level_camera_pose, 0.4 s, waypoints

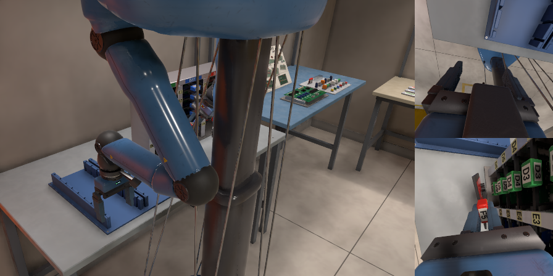R -40 633 1353, -55 83 -7, -72 -43 55, 20. L -244 667 808, 0 100 0, 65 0 76, 94. Base. Camera 792, 2 45 89, 100 -5 0
R490658588445583493428457555020 L439667452500600500565500576094 B500500500

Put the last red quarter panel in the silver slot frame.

R522663606425564517448428546000
